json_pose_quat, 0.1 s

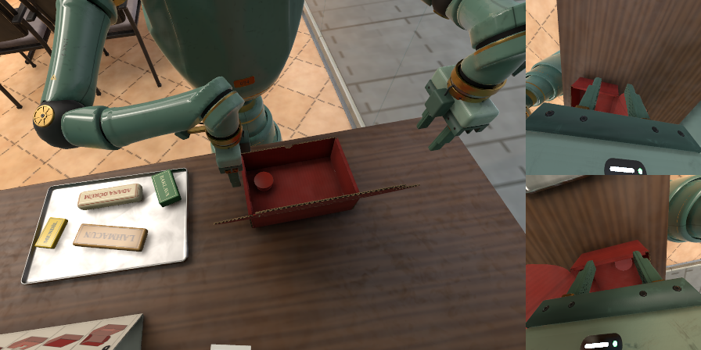R 399 -98 933, 0 0 -100, -99 16 0, 68. L 521 285 1041, -4 1 -100, 99 -14 -4, 43. Base. Camera 750 -112 1482, -49 11 -86, 31 95 -5
{"right": {"position": [0.399, -0.098, 0.933], "rotation": [0.001, -0.646, 0.763, -0.001], "gripper": 0.068}, "left": {"position": [0.521, 0.285, 1.041], "rotation": [0.018, -0.755, -0.655, 0.012], "gripper": 0.043}, "base": [0.000, 0.000, 0.000]}

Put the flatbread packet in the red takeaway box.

{"right": {"position": [0.401, -0.141, 0.934], "rotation": [0.001, -0.636, 0.772, 0.000], "gripper": 0.071}}
